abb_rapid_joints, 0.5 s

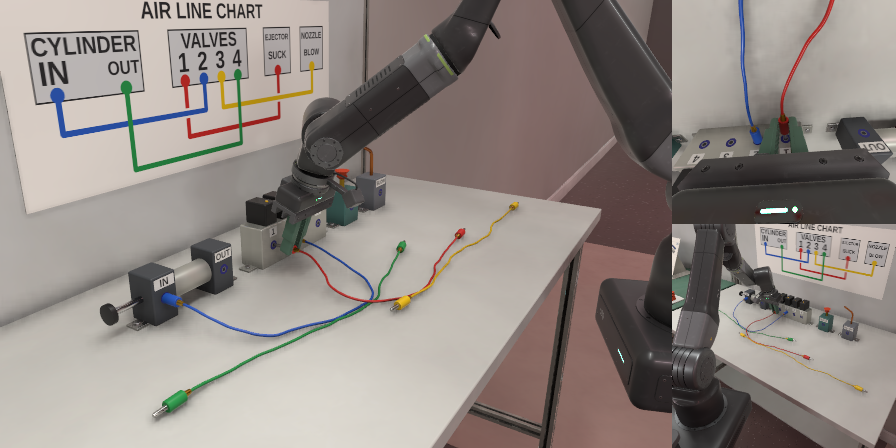R joints -4 49 79 -14 35 35, 690 -54 47, 31 -12 -94, 36 93 0, 13. Torso joints 459. Camera 423 852 419, 19 -92 -33, -98 -20 0
MoveAbsJ [-3.7,49.3,78.7,-14.2,35.0,35.2], vmax, fine, tool0;
g_MoveTo 13.3;
Set_torso [458.6];

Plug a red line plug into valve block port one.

MoveAbsJ [-2.9,51.1,74.9,-13.2,36.8,33.4], vmax, fine, tool0;
g_MoveTo 0.0;
